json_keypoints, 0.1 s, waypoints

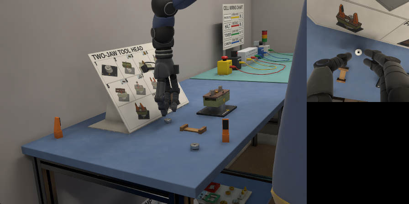R 789 -50 917, 0 0 -100, 57 -82 0, 33, tips 0 -29 176, 15 27 178, -15 27 178. Camera -172 577 1233, 83 -50 -25, -53 -85 -7
{"arm": {"points": [788.8, -50.7, 1037.3, 773.4, -28.5, 917.3, 804.0, -72.2, 917.2], "thumb": [0.0, -28.7, 176.4], "index": [15.2, 26.9, 177.8], "middle": [-15.2, 27.5, 177.7]}}

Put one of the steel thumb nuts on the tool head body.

{"arm": {"points": [788.3, -51.0, 1031.3, 773.4, -28.4, 911.3, 804.1, -72.5, 911.2], "thumb": [0.0, -28.6, 176.3], "index": [15.2, 27.1, 177.8], "middle": [-15.2, 27.8, 177.8]}}
